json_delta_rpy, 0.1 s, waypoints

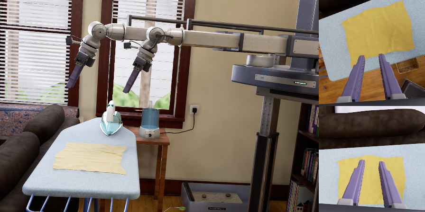R 890 -559 1169, 27 -29 -92, -80 -60 -4, 28. L 767 -368 1170, 27 -30 -92, -84 -54 -7, 28. Camera 1816 669 1373, -76 -63 -17, -65 76 8

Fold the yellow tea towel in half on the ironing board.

{"right": {"position": {"x": 27.2, "y": -4.2, "z": 3.0}, "rotation": {"roll": -2.9, "pitch": 0.7, "yaw": 6.7}}, "left": {"position": {"x": -3.3, "y": -31.5, "z": 3.0}, "rotation": {"roll": -3.5, "pitch": 2.2, "yaw": 6.5}}}
